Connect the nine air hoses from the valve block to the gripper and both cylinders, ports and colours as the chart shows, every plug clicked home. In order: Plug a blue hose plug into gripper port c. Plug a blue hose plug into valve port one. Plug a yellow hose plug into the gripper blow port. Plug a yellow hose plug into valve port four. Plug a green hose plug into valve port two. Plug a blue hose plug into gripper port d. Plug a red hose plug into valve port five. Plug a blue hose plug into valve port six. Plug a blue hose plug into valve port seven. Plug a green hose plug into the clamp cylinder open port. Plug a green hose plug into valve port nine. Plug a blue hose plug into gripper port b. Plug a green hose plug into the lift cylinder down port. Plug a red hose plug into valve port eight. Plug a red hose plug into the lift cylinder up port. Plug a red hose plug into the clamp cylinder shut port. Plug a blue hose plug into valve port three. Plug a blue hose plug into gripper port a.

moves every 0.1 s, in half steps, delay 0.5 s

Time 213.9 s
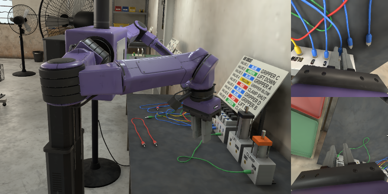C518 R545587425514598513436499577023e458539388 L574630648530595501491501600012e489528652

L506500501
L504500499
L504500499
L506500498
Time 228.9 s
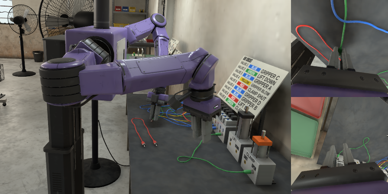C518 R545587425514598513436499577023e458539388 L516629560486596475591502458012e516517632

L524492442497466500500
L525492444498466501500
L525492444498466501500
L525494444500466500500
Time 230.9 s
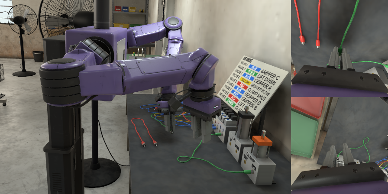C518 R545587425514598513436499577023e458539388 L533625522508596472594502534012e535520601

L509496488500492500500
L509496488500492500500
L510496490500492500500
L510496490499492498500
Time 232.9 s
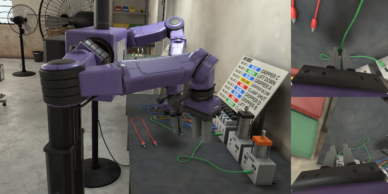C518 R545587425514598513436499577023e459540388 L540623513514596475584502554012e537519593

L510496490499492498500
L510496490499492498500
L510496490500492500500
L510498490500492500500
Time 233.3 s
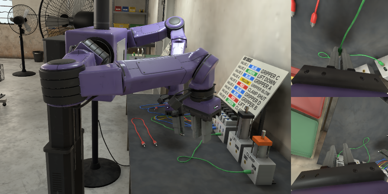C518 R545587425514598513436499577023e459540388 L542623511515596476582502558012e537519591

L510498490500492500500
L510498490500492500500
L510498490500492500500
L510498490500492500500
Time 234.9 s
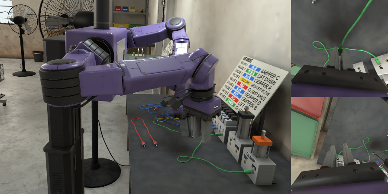C518 R545587425514598513436499577023e459540388 L549622504520596479568502573012e537519583

L511500492500490500500
L511498492500490500500
L513498490500490500500
L511500492500490500500
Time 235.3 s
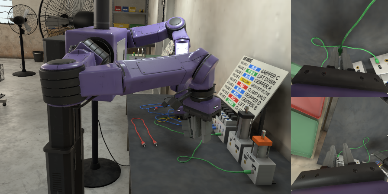C518 R545587425514598513436499577023e459540388 L551621502521596480564501577012e537519581

L511500492500492500500
L512500493500490500500
L514498492500490500500
L513500490500490500500
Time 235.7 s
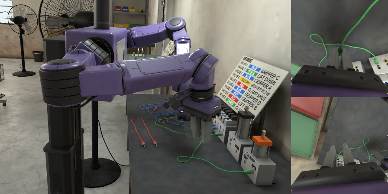C518 R545587425514598513436499577023e459540388 L553621501522596482559501581012e537519579

L511500492499490498500
L511500492499490498500e502508493
L512498493500490500500
L512498493500490500500
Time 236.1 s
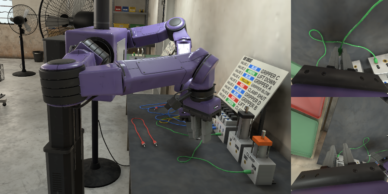C518 R545587425514598513436499577023e459540388 L555621499523596483555501584012e537520577

L512500493500490500500
L511500492500490500500
L511500492500490500500
L511500492500490500500
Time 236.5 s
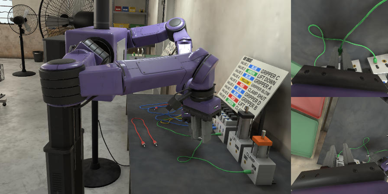C518 R545587425514598513436499577023e459540388 L558621498525596484549501587012e537520575

L512500493500490500500
L512500493500490500500
L512500493500490500500
L511500492500490500500
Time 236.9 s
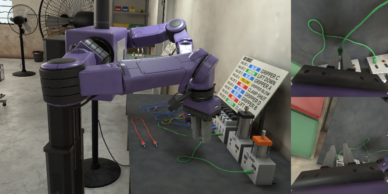C518 R545587425514598513436499577023e458539388 L560621496525596486544501590012e537521573

L511500492500490500500
L511500492500492500500
L512498493499490498500
L512498493499490498500
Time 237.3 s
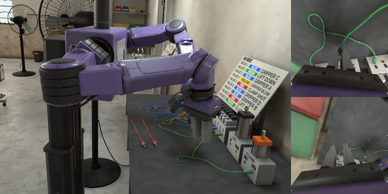C518 R545587425514598513436499577023e458539388 L562621495526596488539501592012e537522571

L510500493500492500500
hold
L500500497500498500500
hold
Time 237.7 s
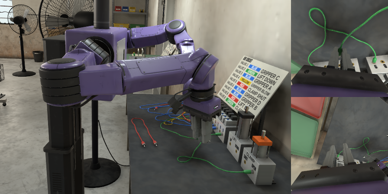C518 R545587425514598513436499577023e458539388 L564621493527596489534501594012e537522568

hold
hold
hold
L503500500500498500500
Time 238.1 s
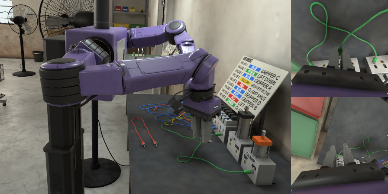C518 R545587425514598513436499577023e458539388 L565622492527596490529501596012e536523567

L506502498500496500500
L510502497500494500500
L512504496500492500500
L514504495500492500500
L512504496500492500500
L514502495500492500500
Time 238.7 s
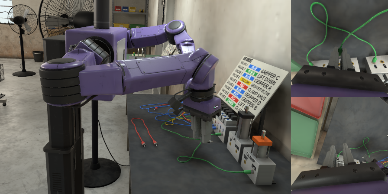C518 R545587425514598513436499577023e458539388 L565621492528596490529501596012e536523566

L512502496500492500500
L514502495498490501500
L512504496498490501500e502514496
L515504496500490500500
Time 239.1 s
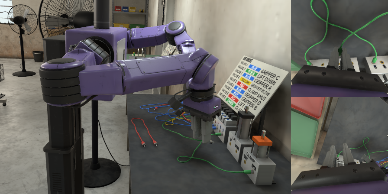C518 R545587425514598513436499577023e458539388 L567622492528596491525501597012e536524565

L512504496500492500500
L514504495499492498500
L512504496499492498500
L512504496500492500500
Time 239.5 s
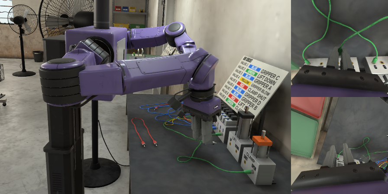C518 R545587425514598513436499577023e458539388 L570623491528596493520501598012e536525563

L513504498500492500500
L513504498500492500500
L512504496500492500500
L512502496500492500500
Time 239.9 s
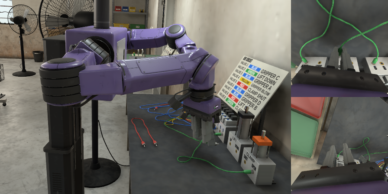C518 R545587425514598513436499577023e458539388 L572623490528596494515502599012e536527562

L512504496500492500500
L515504496500492500500
L512504496500492500500
L514504495500492500500
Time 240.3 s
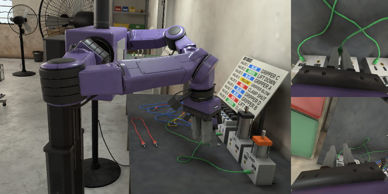C518 R545587425514598513436499577023e458539388 L574624490528596495510502599012e536528561

L512504496500492500500
L513504498500492500500
L513504498499492498500
L512504496499492498500
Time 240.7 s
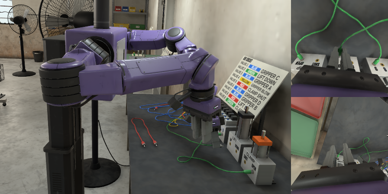C518 R545587425514598513436499577023e458539388 L576625489528596497505502600012e535530559

L512504496
L512504496500494500500
L513504498500494500500
L513506498500494500500
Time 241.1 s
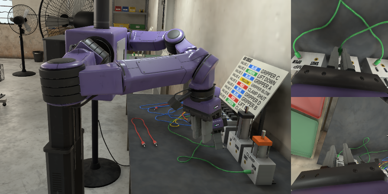C518 R545587425514598513436499577023e458539388 L579626488528596498500502600012e535532557

L513506498500496500500
L512506499500496500500
L512506499500496500500
L513506500
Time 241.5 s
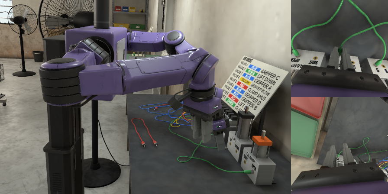C518 R545587425514598513436499577023e458539388 L581626487529596499496502600012e534534555

L512508499500498500500
L513508500
L510506500
hold
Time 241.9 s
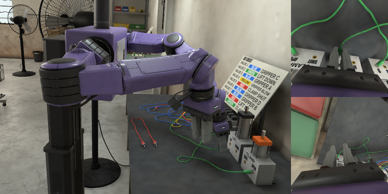C518 R545587425514598513436499577023e458539388 L583627487529596500493502600012e534536553

L503502500
hold
hold
hold
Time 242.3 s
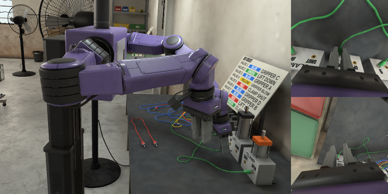C518 R545587425514598513436499577023e458539388 L585629487529596501492502600012e533539552

hold
L503498500
L508498501
L510498500
L510500500
L510500500
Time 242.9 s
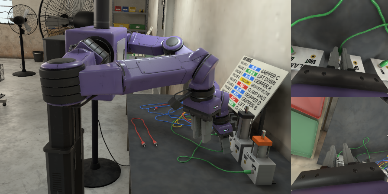C518 R545587425514598513436499577023e458539388 L586629487529596501492502600012e533539552

L510500503
L507500502
L507500502
hold
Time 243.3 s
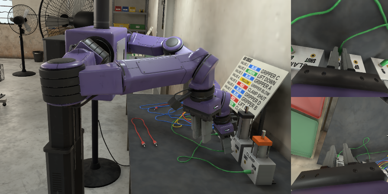C518 R545587425514598513436499577023e458539388 L587629487529596501492502600012e533540552

L504500499
L504500502
L506500501
L507500502
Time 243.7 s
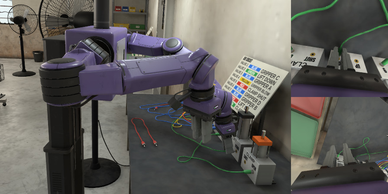C518 R545587425514598513436499577023e458539388 L589629487529596501492502600012e533541551

L507500502
L507500502
L508500501
L508500501
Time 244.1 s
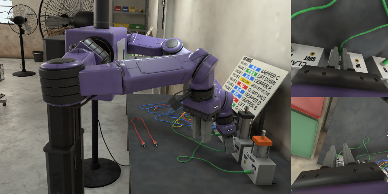C518 R545587425514598513436499577023e458539388 L590629487529596501492502600012e533541551

L510500503
L511500502
L512500503
L514500502
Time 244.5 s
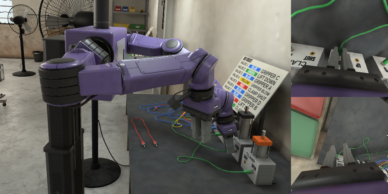C518 R545587425514598513436499577023e458539388 L590629487528596500492502600012e533542551

L514500502
L515500504
L515500504
L517500502
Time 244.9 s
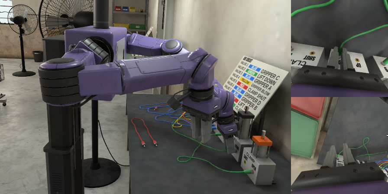C518 R544587425514598513436499577023e458539388 L590629487528596501492502600012e532542551

L518500504
hold
hold
L507500502
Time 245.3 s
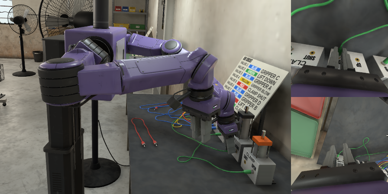C518 R544586425514598513436499577023e458539388 L591629487528596501492502600012e532543550

L505500504e503502508
L502500503
L500500503
L497500502
L494500502
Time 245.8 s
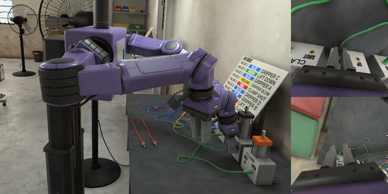C518 R544587425514598513436499577023e458539388 L592629487528596500492502600012e532544550

hold
hold
hold
hold
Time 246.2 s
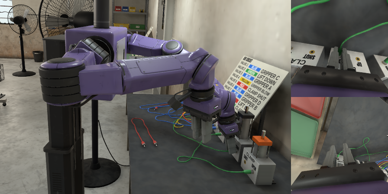C518 R545587425514598513436499577023e458539388 L592629487529596500492502600012e533544551

hold
L497500502501498502514
L498500501501498502511
hold
L500498500
L497488500
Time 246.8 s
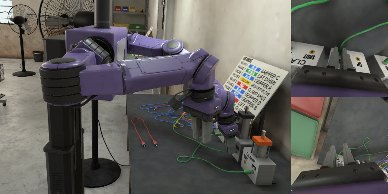C518 R545587425513598513436499577023e458539388 L592629487529596500492502600012e533543552

L490474500500502500500
L477458502500504500500
L460448507500508500500
L445444513500514500500
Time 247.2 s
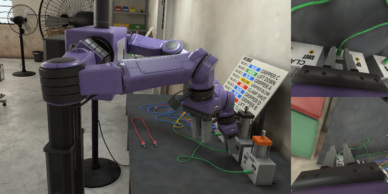C518 R545587425514598513436499577023e458539388 L591629488529596501491502600023e532544551

L434448519501518502500e511424554
L428458524501524502500
L426468525500528503500
L429482525501534502500
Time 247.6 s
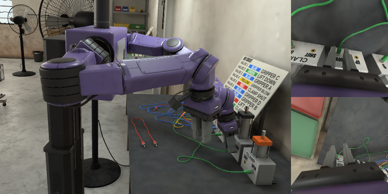C518 R545587425514598513436499577023e458539388 L590626488529596501492502600023e533540553

L434492525501538502500e504468549
L434500525501542502500
L436504525500542503500
L436504525501544502500
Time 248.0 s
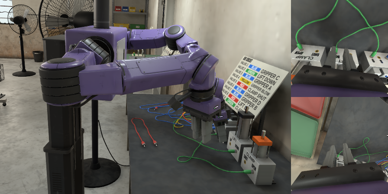C518 R545587425514598513436499577023e458539388 L580617490529596498502502600023e535526561

L436504525500544500500e502492546
L434504525500544500500
L434506525500542500500
L436504525501542502500
